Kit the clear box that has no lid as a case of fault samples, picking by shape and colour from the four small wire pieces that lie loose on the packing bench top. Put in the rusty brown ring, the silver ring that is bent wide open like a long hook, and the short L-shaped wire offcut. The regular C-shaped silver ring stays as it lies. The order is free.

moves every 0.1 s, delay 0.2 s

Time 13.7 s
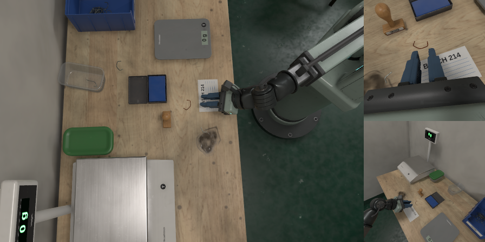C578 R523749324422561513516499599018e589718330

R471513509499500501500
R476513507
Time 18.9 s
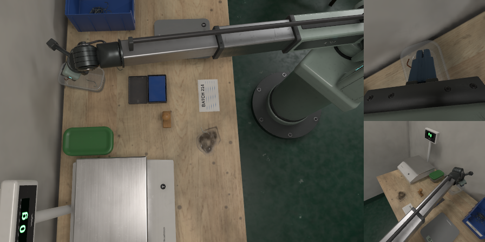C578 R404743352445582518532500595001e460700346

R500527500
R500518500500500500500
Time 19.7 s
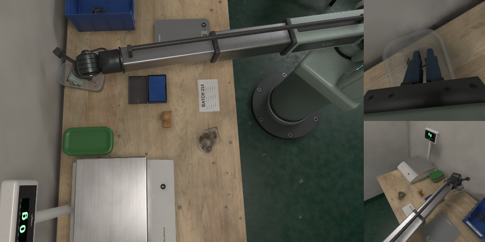C578 R404755352447583518532500595015e459710346

hold
hold
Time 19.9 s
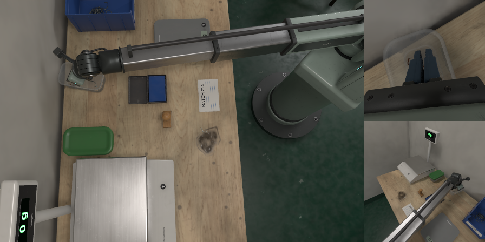C578 R404755352447583518532500595008e459710346

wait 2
R500495500
R500489500500500500510
R500480500
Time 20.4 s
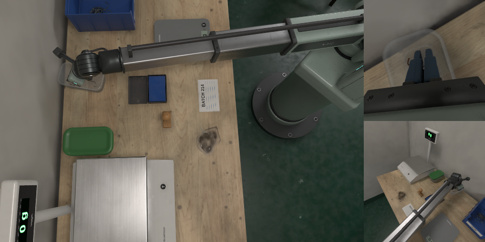C578 R404755352447583518532500595008e459709346

R501472499
R506466495500499501500
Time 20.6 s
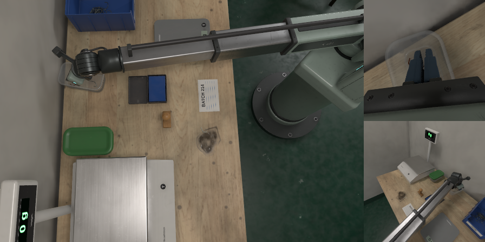C578 R404752352447583518532500595008e459706346

R512462491500497503500
R522465484501496505500
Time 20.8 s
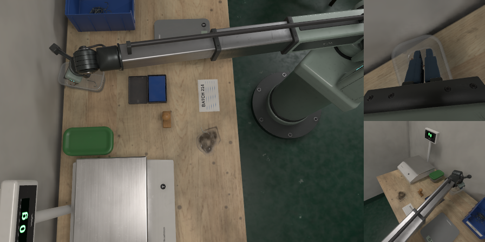C578 R404745352447583518532500595018e460699346

R529472478501495506500
R536478473502493507500
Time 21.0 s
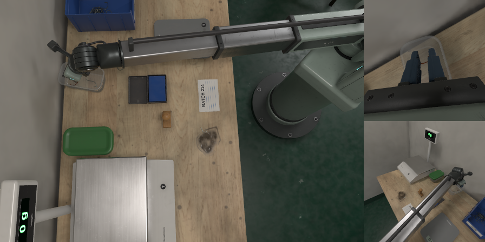C578 R407737349445582517530501595018e466693344

R541484472502493507500
R544489471501493507500
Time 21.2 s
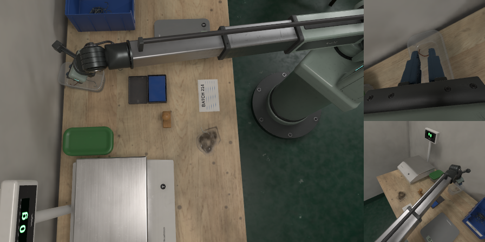C578 R414731344440579515526501597018e476691340

R544492472501493507500
R546493472501492508500
